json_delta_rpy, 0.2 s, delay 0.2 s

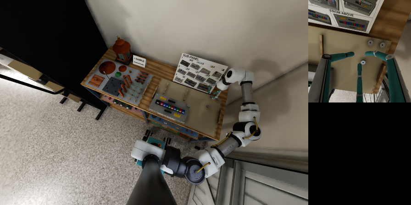R 672 -330 134, -1 1 -100, -37 -93 0, 42, tips 0 -27 199, 24 13 200, -24 14 200. Base. Camera 91 11 989, 35 14 -93, 36 -93 -1

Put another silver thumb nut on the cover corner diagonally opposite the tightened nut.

{"arm": {"position": {"x": 8.2, "y": -8.2, "z": -29.7}, "rotation": {"roll": 0.1, "pitch": 0.0, "yaw": 4.5}}}
